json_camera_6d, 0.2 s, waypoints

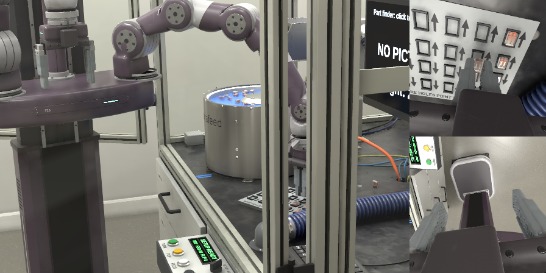R -302 -124 1507, 3 96 27, -88 16 -46, 94. L 260 143 1801, 3 96 27, 69 18 -70, 12. Base. Camera 673, -4 -96 -27
{"right": {"position": [-0.302, -0.124, 1.507], "rotation": [0.482, 0.218, -0.849, -0.876, 0.158, -0.456], "gripper": 0.094}, "left": {"position": [0.260, 0.143, 1.801], "rotation": [0.726, -0.206, 0.657, 0.687, 0.178, -0.704], "gripper": 0.012}, "base": [0.000, 0.000, 0.000]}

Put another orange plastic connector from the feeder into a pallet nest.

{"right": {"position": [-0.302, -0.124, 1.507], "rotation": [0.482, 0.218, -0.849, -0.876, 0.159, -0.456], "gripper": 0.094}, "left": {"position": [0.260, 0.149, 1.802], "rotation": [0.726, -0.207, 0.656, 0.687, 0.174, -0.706], "gripper": 0.009}, "base": [0.000, 0.000, 0.000]}
